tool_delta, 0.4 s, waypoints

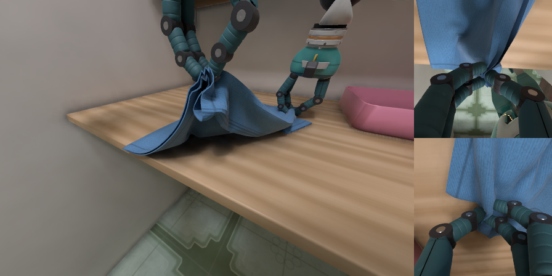R 241 126 372, 3 99 16, -84 -6 54, 1, tips 0 -5 146, 12 20 145, -12 7 148. L -2 10 186, 0 100 0, 84 0 -54, 0, tips 0 11 145, 12 -3 146, -12 -3 146. Base. Head -3 30. Camera 947, 0 50 87, 100 0 0

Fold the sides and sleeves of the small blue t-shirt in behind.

R498500494500500500499t500510495i500499500m500489495 L500500500t500476487i500517490m500518490 B500500500
